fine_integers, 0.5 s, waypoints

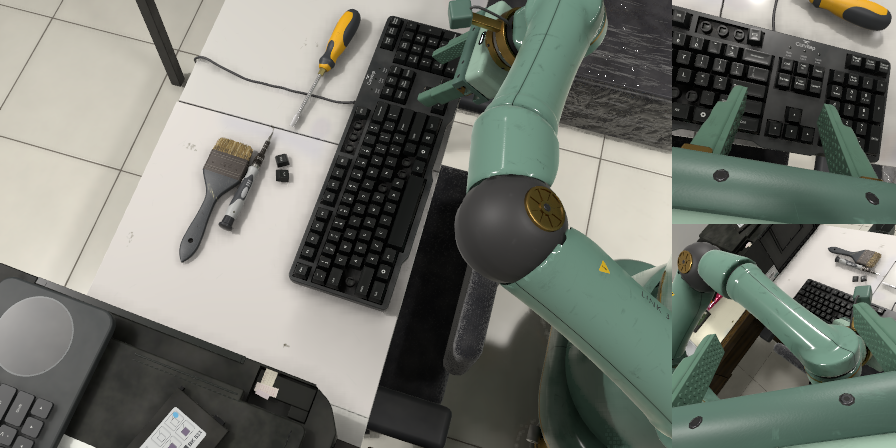R 403 -134 393, 50 69 -52, 71 -67 -21, 110. L 554 -135 93, 60 -3 -80, -3 -100 1, 60. Camera 512 395 851, 13 -35 -93, -95 -30 -2
40326,-13423,39333,-22031,-7989,-10932,11000,55369,-13534,9304,29645,-358,9790,6040

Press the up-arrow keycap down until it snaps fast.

40316,-13414,39328,-22039,-7995,-10942,11000,53640,-8300,14762,29777,-396,9398,6040
